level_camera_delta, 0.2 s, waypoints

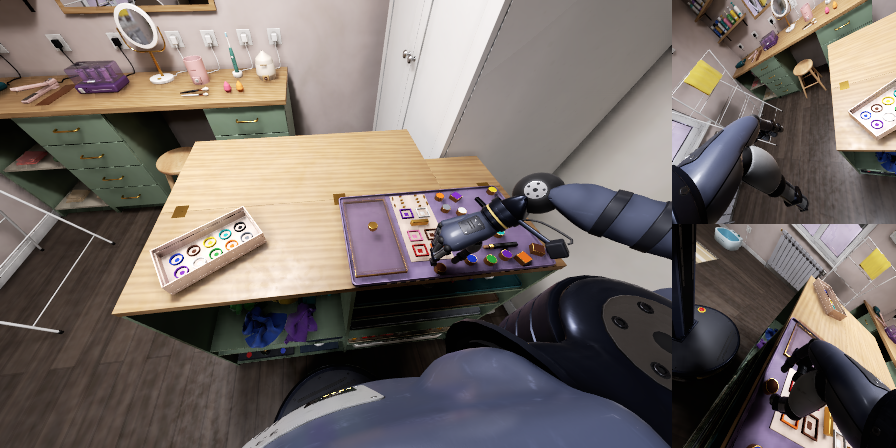R 260 482 271, 0 100 0, -99 0 -12, 22, tips 15 21 124, 15 73 126, 6 44 74, -10 40 66, -21 39 59. L -514 224 73, 0 100 0, 60 0 -80, 96, tips 15 12 123, 21 -106 124, 4 -106 125, -13 -107 122, -28 -104 102. Camera 533, 0 78 62, 100 0 0

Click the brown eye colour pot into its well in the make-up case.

R500517499500500500501t500499500i500501500m500500500r500500500l500500500 L500500500
